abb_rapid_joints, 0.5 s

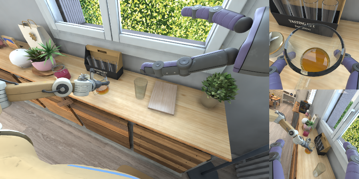R joints 94 25 -44 134 -60 -14 -161, 299 56 513, 27 94 -20, 92 -19 34, 126, tips 0 -74 146, 0 74 147. L joints 34 66 -60 108 -10 -57 -173, 494 459 89, 75 28 -60, 35 -94 0, 90, tips 0 55 146, 0 -51 146. Torso joints 552. Camera 91 34 592, 63 28 -73, 40 -92 0
T_ROB_R: MoveAbsJ [94.1,24.8,-43.9,134.1,-60.4,-13.9,-161.4], vmax, fine, tool0;
T_ROB_R: g_MoveTo 126.1;
T_ROB_R: Set_thumb [0.0,-74.4,146.1];
T_ROB_R: Set_index [0.0,73.6,146.7];
T_ROB_L: MoveAbsJ [33.5,66.5,-60.0,108.4,-9.9,-56.6,-173.0], vmax, fine, tool0;
T_ROB_L: g_MoveTo 89.6;
T_ROB_L: Set_thumb [0.0,54.8,146.3];
T_ROB_L: Set_index [0.0,-51.4,146.4];
Set_torso [552.3];

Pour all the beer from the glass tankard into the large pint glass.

T_ROB_R: MoveAbsJ [94.1,24.9,-43.8,134.3,-60.4,-13.9,-161.2], vmax, fine, tool0;
T_ROB_L: MoveAbsJ [34.2,67.6,-57.8,111.3,-15.5,-58.3,-169.2], vmax, fine, tool0;
T_ROB_L: g_MoveTo 71.1;
T_ROB_L: Set_thumb [0.0,23.3,142.9];
T_ROB_L: Set_index [0.0,-5.0,136.6];
